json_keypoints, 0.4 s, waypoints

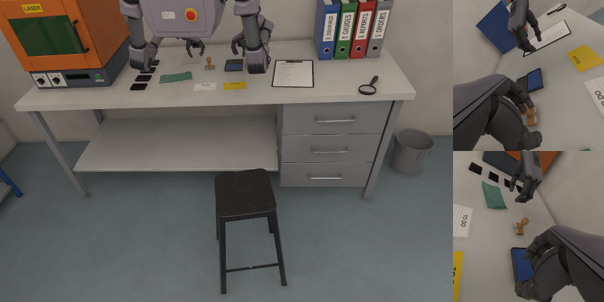R 435 -101 1011, 0 0 -100, 48 88 0, 38, tips 15 20 124, 23 73 125, 5 74 126, -11 40 66, -27 38 60. L 424 155 1008, 0 0 -100, -49 87 0, 41, tips 15 -19 124, 23 -75 125, 5 -75 125, -11 -40 66, -27 -37 60. Base. Camera -1169 -470 1773, 71 23 -67, 23 -97 -9
{"right": {"points": [435.1, -101.4, 1131.4, 421.2, -126.6, 1011.3, 449.3, -75.4, 1011.5], "thumb": [15.3, 20.1, 124.3], "index": [22.8, 73.3, 125.5], "middle": [5.0, 73.7, 125.6], "ring": [-11.3, 40.1, 66.2], "little": [-27.0, 37.7, 60.1]}, "left": {"points": [423.3, 154.7, 1127.8, 408.8, 181.8, 1007.8, 438.6, 128.6, 1007.7], "thumb": [14.7, -18.9, 123.9], "index": [23.0, -74.9, 125.2], "middle": [5.0, -75.0, 125.0], "ring": [-11.3, -39.7, 65.7], "little": [-27.0, -37.4, 59.8]}, "base": [0.0, 0.0, 0.000]}

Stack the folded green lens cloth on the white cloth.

{"right": {"points": [434.8, -101.2, 1131.3, 421.0, -126.3, 1011.3, 448.9, -75.5, 1011.4], "thumb": [15.2, 20.1, 124.3], "index": [22.7, 73.8, 125.2], "middle": [5.0, 73.4, 126.1], "ring": [-11.3, 40.8, 66.2], "little": [-27.0, 38.4, 59.6]}, "left": {"points": [380.5, 314.1, 1105.8, 370.9, 341.9, 985.4, 390.5, 283.6, 986.1], "thumb": [14.8, -18.4, 123.9], "index": [22.8, -75.2, 125.2], "middle": [5.0, -75.3, 124.9], "ring": [-11.4, -39.6, 65.8], "little": [-27.0, -37.4, 60.0]}, "base": [0.0, -0.1, 0.000]}
